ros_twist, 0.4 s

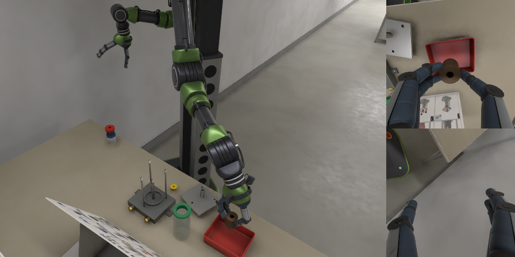R 269 -220 273, 52 0 -85, 85 0 52, 126, tips 0 -75 146, 12 74 147, -12 74 147. L 92 763 127, 0 0 -100, -34 94 0, 29, tips 0 24 145, 12 -23 146, -12 -22 146. Base. Camera 442 1222 882, -33 -73 -59, -92 38 4

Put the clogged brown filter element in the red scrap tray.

right_twist: {linear: {x: 0.000, y: 0.000, z: 0.000}, angular: {x: 0.00, y: 0.00, z: 0.00}}
right_gripper: {position: 0.126}
right_thumb: {thumb_x: 0.000, thumb_y: 0.000, thumb_z: 0.000}
right_index: {index_x: 0.000, index_y: 0.000, index_z: 0.000}
right_middle: {middle_x: 0.000, middle_y: 0.000, middle_z: 0.000}
left_twist: {linear: {x: 0.000, y: 0.002, z: -0.139}, angular: {x: 0.00, y: 0.00, z: 0.00}}
left_gripper: {position: 0.014}
left_thumb: {thumb_x: 0.000, thumb_y: 0.000, thumb_z: 0.000}
left_index: {index_x: 0.000, index_y: 0.000, index_z: 0.000}
left_middle: {middle_x: 0.000, middle_y: 0.000, middle_z: 0.000}
cmd_vel: {linear: {x: 0.000, y: 0.000}, angular: {z: 0.000}}
